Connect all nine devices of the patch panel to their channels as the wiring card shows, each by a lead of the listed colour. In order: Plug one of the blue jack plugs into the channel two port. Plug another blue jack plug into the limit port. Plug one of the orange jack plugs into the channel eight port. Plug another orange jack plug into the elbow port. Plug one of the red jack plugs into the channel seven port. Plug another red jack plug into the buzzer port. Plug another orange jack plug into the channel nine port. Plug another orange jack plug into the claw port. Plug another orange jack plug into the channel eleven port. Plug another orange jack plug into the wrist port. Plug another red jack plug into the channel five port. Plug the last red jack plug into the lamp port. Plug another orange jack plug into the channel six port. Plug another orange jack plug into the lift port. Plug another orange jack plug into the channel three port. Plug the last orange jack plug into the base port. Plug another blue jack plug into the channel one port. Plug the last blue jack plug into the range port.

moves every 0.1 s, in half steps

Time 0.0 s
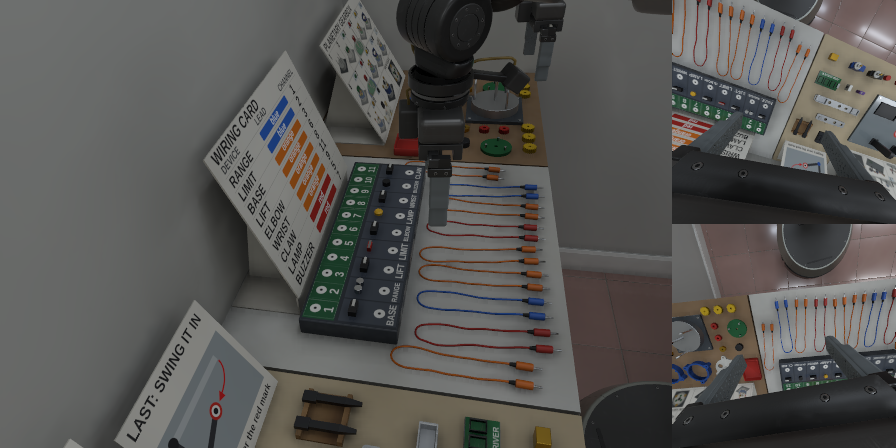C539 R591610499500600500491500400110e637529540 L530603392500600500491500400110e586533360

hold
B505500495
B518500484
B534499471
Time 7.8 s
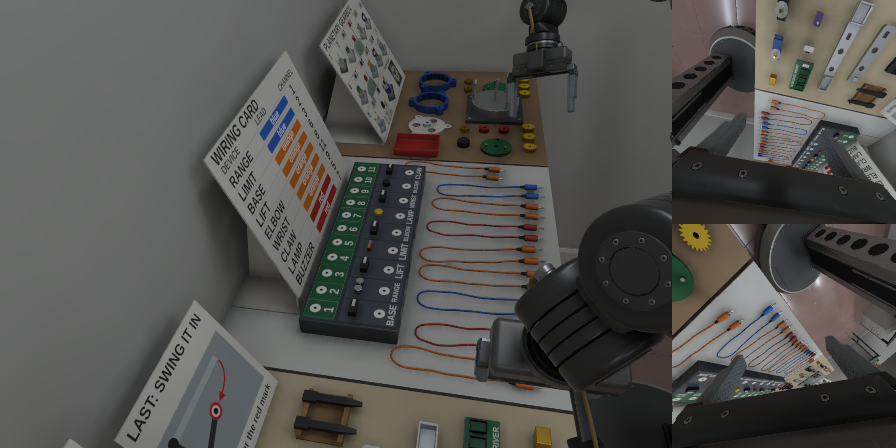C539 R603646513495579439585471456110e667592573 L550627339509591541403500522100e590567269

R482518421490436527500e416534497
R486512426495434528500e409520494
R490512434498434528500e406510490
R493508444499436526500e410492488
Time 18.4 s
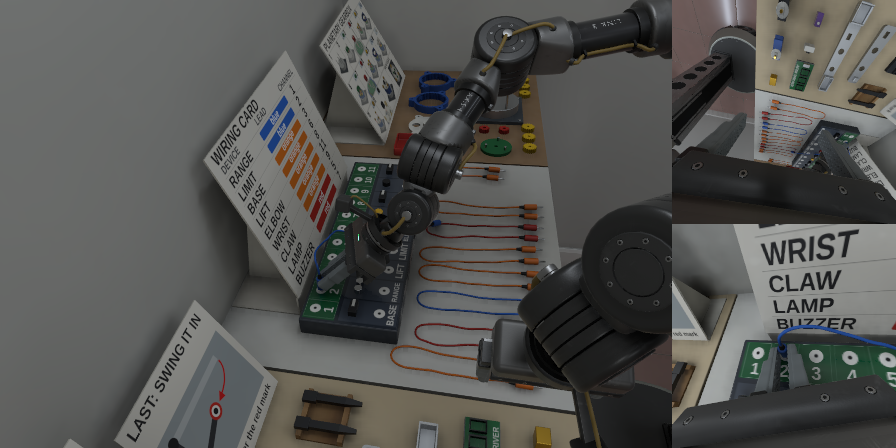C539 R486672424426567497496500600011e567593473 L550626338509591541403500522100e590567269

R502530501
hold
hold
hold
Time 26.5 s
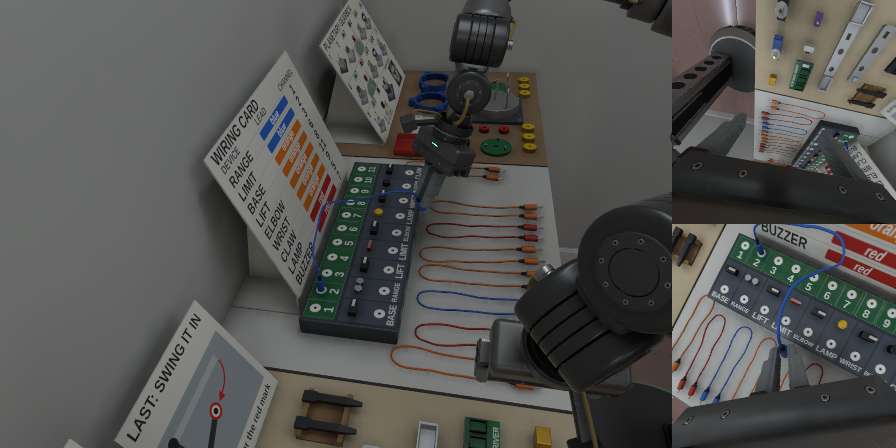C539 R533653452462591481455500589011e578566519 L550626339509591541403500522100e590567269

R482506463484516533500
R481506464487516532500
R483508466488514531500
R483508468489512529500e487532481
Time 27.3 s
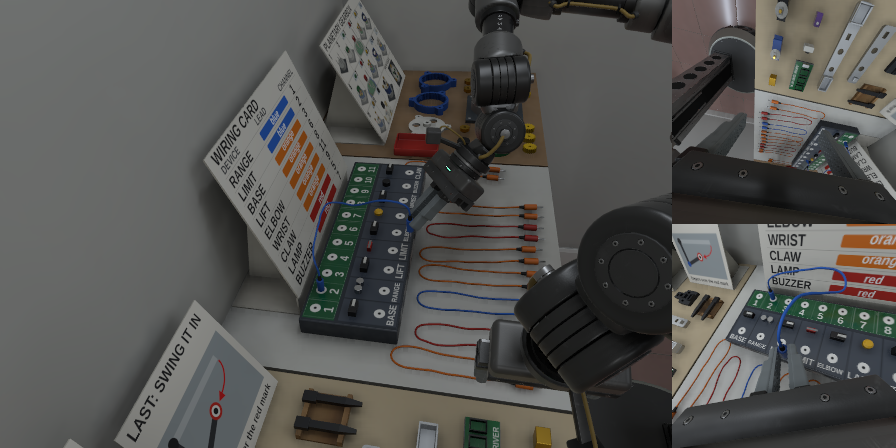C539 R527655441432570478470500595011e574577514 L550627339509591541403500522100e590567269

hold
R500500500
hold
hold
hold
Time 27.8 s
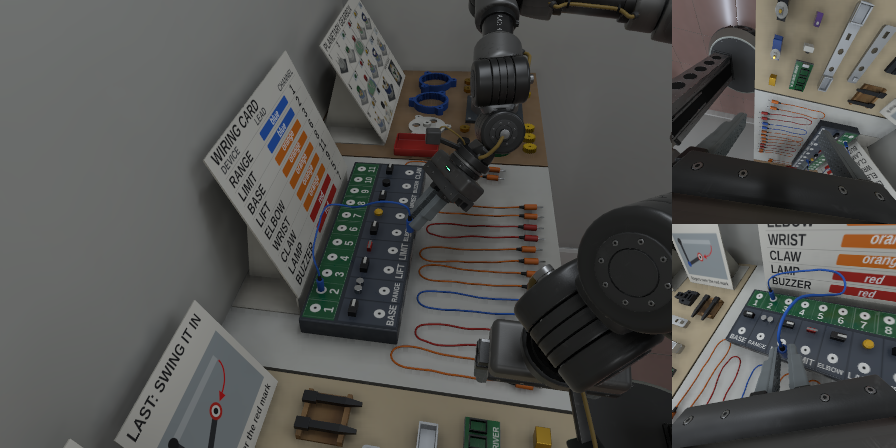C539 R527655441432570478470500595011e574577514 L550627339509591541403500522100e590567269

R484508516
R466518530
R462534537
R469548530499500502500
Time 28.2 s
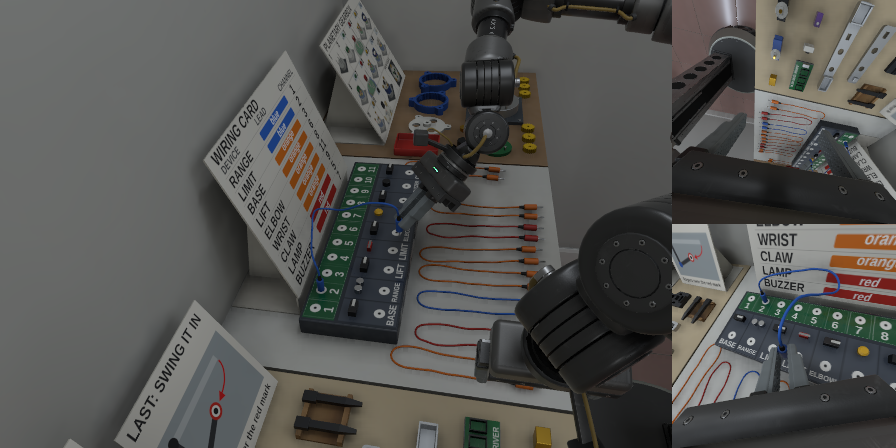C539 R522659446432570478470500595011e575581519 L550626339509591541403500522100e590567269

R484550516
R495544504e499532504
R500530500
R500518500
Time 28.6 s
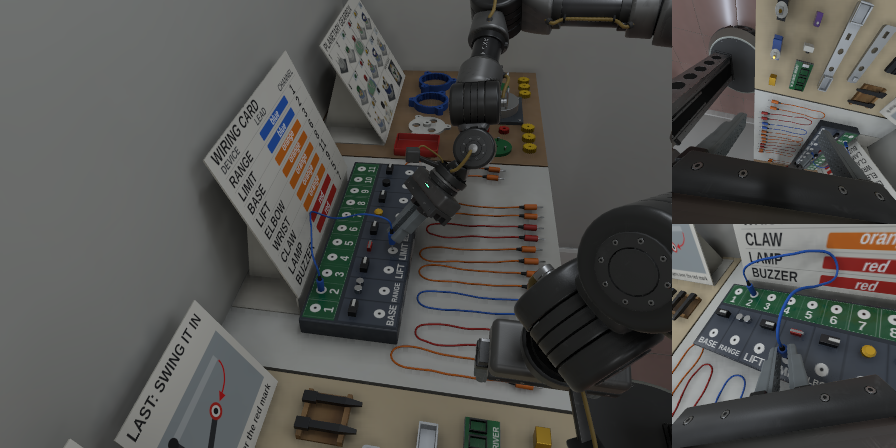C539 R520668448431569478470500595011e576589520 L550626339509591541403500522100e590567269

R502514501
R502516501
R502522501
R500524500
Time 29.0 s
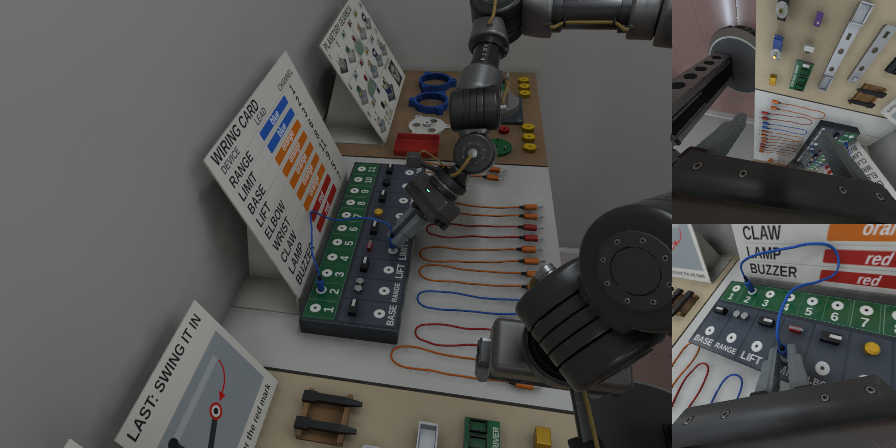C539 R520671448431569478470500595011e576591521 L550626339509591541403500522100e590567269

R502526501
R503532500
R502532501
hold
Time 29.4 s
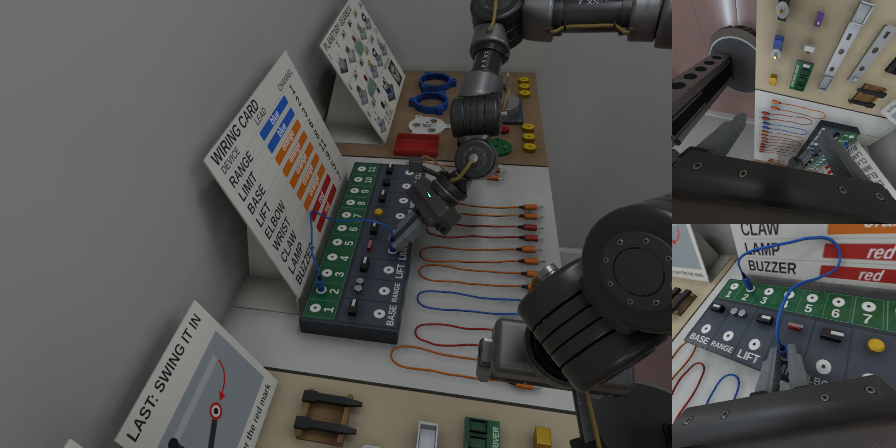C539 R520672448430567478470500595011e577594521 L550626339509591541403500522100e590567269

hold
R500510500
R500500500
R500498500
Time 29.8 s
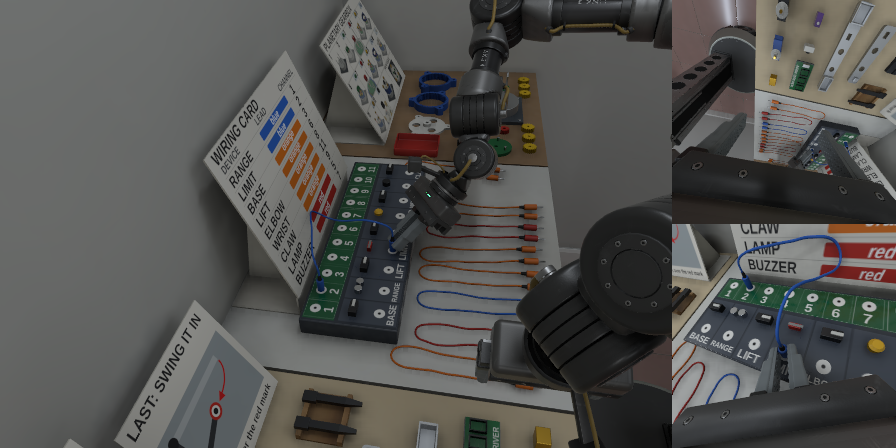C539 R520672448431569478470500595011e577593521 L550627338509591541403500522100e590567269

hold
hold
hold
R500502500
R500506500500500500513
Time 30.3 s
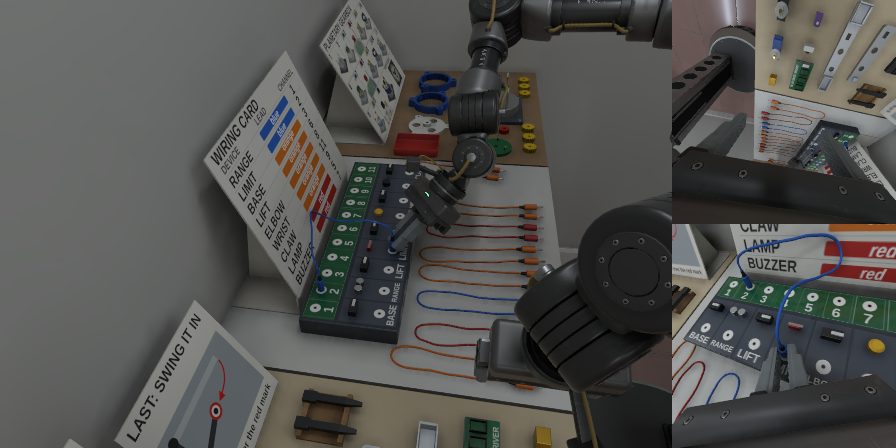C539 R520672448431569478470500595011e577593521 L550626339509591541403500522100e590567269

R500508500
hold
hold
R502496501
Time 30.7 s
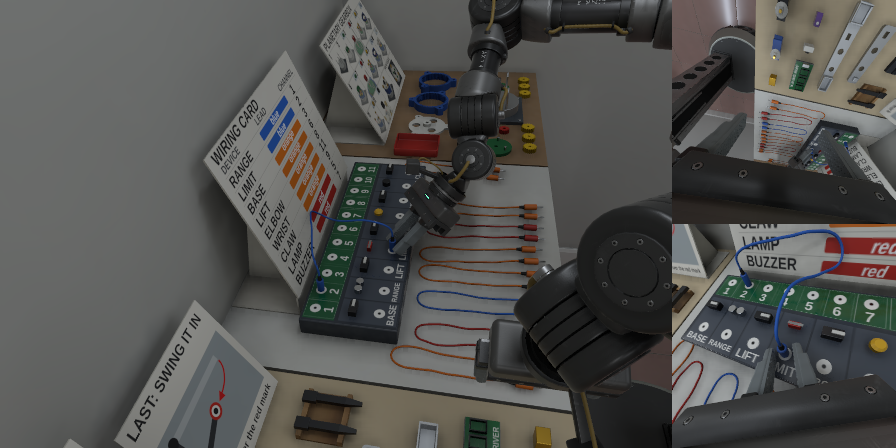C539 R520674448432570478470500595024e577594521 L550627339509591541403500522100e590567269

R514474505
R527452507
R541436512501500498500e504440512
R551430511502502494500e502424501
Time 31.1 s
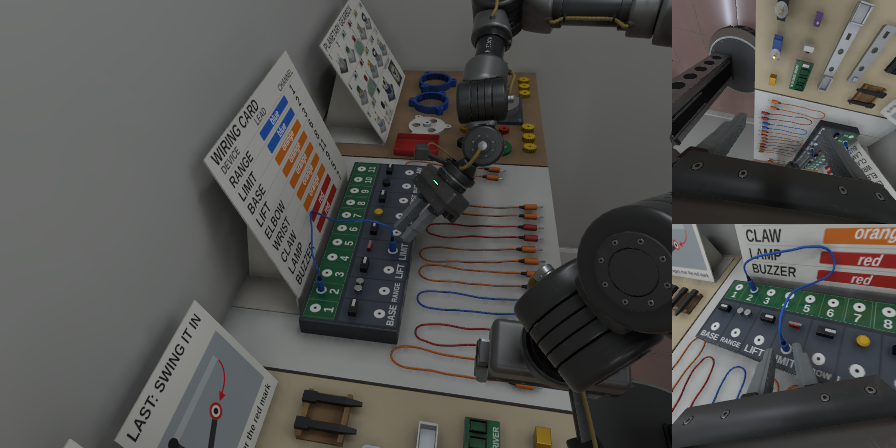C539 R525665450432570478470500595024e577587523 L550627339509591541403500522100e590567269

R557426509504504483500e495402479
R558430504509508474500
R558434504510512468500
R558444504510512465497
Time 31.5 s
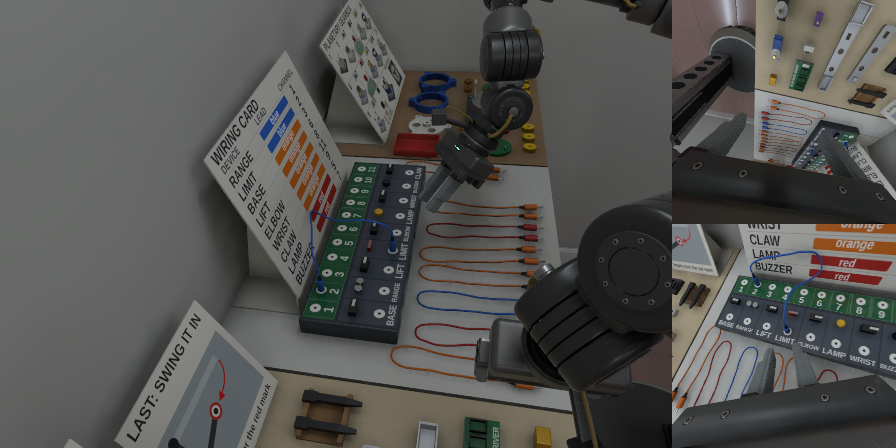C539 R537650451442580484475500597024e577566517 L550627339509591541403500522100e590567269

R558460504509512463500
R558480504508512464500
R559498503508512464500
R559510500507512463500
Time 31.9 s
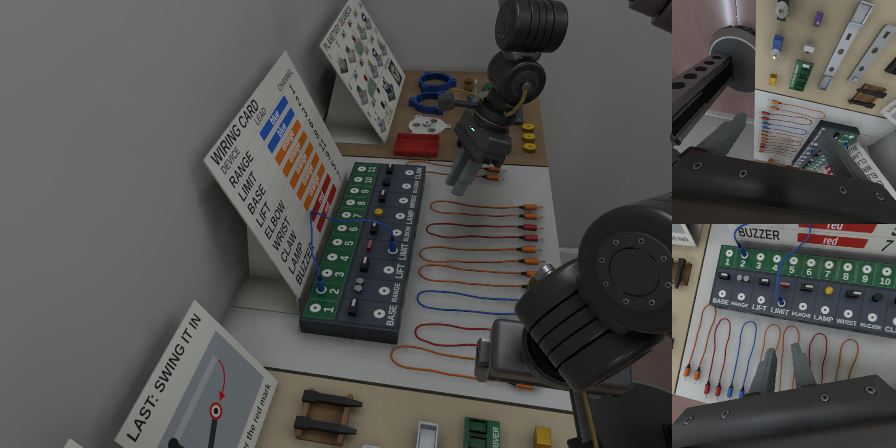C539 R549645452463593494483500599021e578555511 L550626339509591541403500522100e590567269

R559520500505512462500
R560528501505512462500e491506481
R559534500504510463500
R560536498504510463500
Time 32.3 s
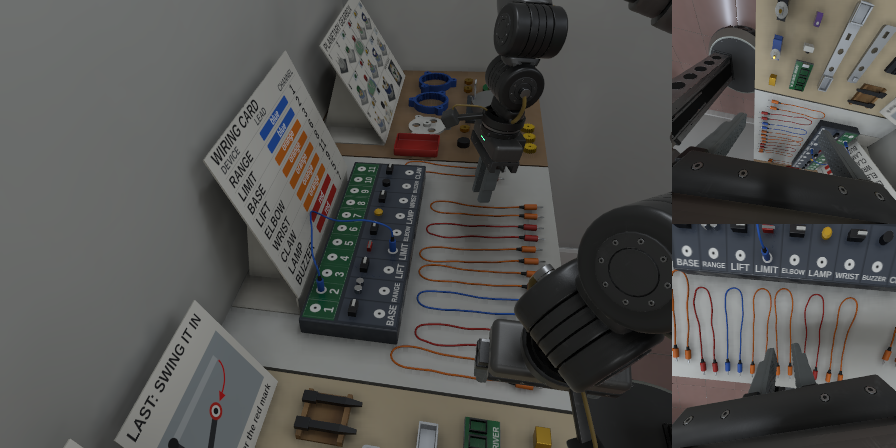C539 R561650452488599499491500600021e576556507 L550626339509591541403500522100e590567269

R562542500501512464500
R559544500501512464500
R559546500501512464500
R557546499500510466500
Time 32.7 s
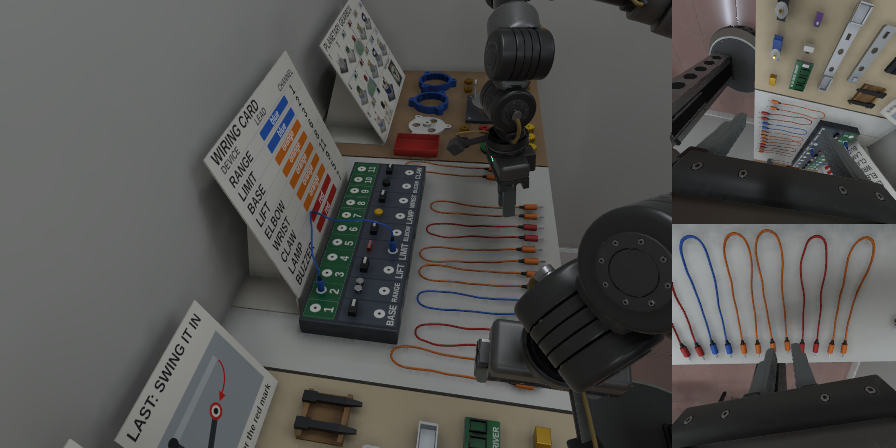C539 R574659452514599500500500600021e573565507 L550627339509591541403500522100e590567269

R556546498497510466500
R550542499498510469500
R540532499500508476500
R528524498500504483500
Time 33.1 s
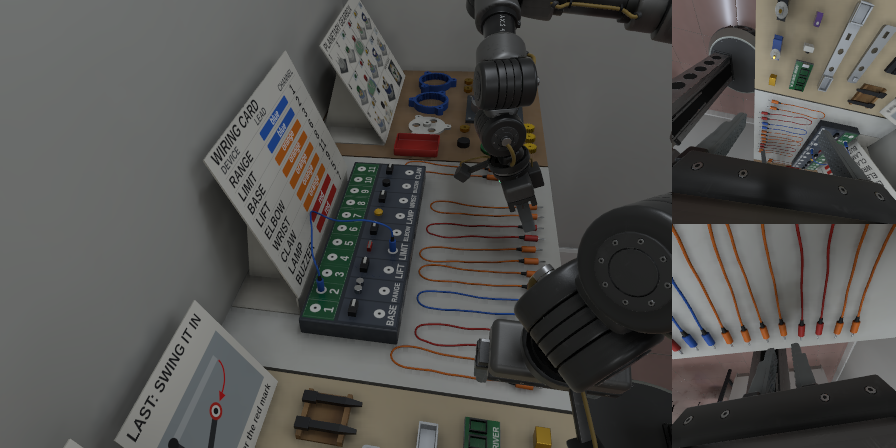C539 R584668452536593498507500600021e572576507 L550626339509591541403500522100e590567269

R516512499499502492500
hold
R500500500
R500500500
